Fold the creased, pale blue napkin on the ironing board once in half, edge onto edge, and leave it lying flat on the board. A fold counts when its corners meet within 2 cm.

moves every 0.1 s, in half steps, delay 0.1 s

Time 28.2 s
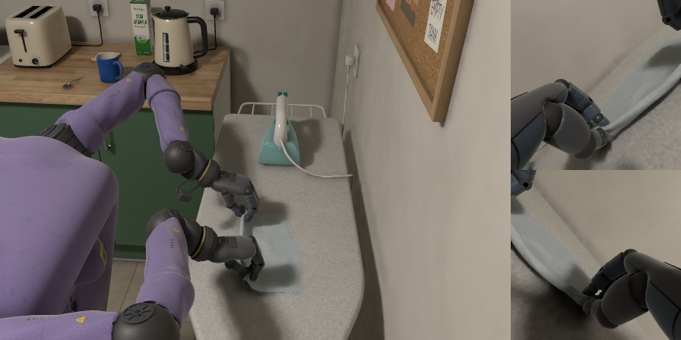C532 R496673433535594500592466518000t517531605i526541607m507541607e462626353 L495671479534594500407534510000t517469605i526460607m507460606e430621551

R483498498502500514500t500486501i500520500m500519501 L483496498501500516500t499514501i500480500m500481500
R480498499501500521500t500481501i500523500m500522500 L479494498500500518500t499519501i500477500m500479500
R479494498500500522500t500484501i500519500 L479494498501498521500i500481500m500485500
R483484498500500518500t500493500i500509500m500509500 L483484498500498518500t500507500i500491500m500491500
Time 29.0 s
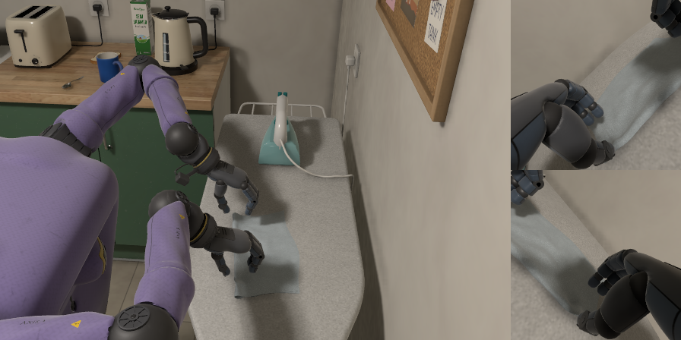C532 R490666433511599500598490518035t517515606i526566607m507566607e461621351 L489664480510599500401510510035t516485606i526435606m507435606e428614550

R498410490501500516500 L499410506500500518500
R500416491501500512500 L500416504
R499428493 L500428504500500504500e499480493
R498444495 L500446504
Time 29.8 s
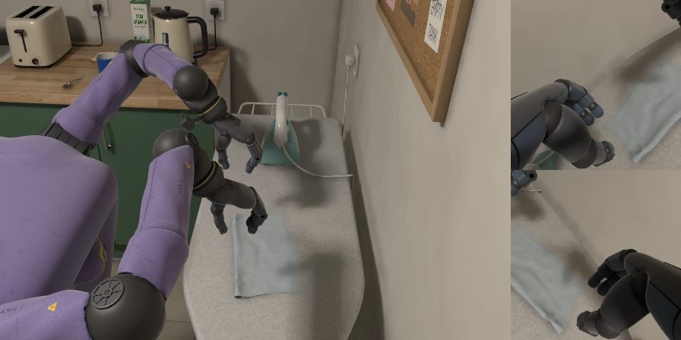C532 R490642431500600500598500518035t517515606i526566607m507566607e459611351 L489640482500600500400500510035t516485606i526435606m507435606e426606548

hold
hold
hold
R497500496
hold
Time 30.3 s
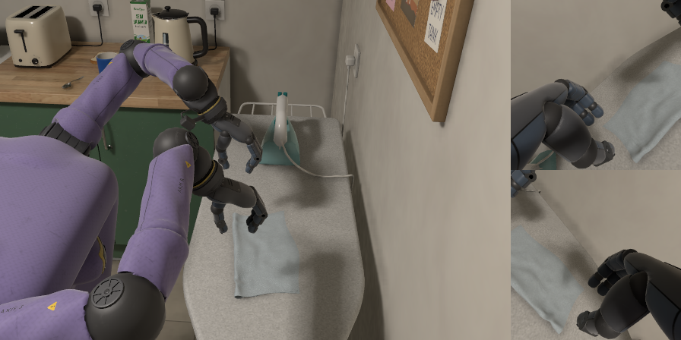C532 R490642431500600500598500518035t517515606i526566607m507566607e459611351 L489640482500600500400500510035t516485606i526435606m507435606e426606548

hold
R496498498
hold
hold
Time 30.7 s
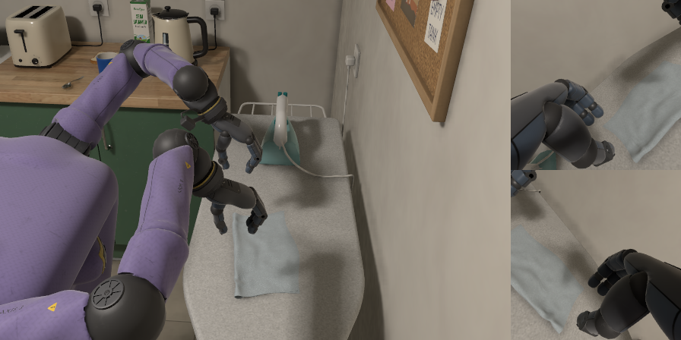C532 R490642431500600500598500518035t517515606i526566607m507566607e459611351 L489640482500600500400500510035t516485606i526435606m507435606e426606548

hold
hold
hold
hold
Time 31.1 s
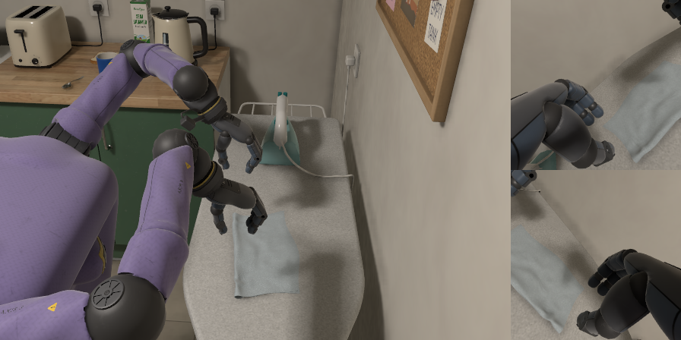C532 R490642431500600500598500518035t517515606i526566607m507566607e459611351 L489640482500600500400500510035t516485606i526435606m507435606e426606548

done
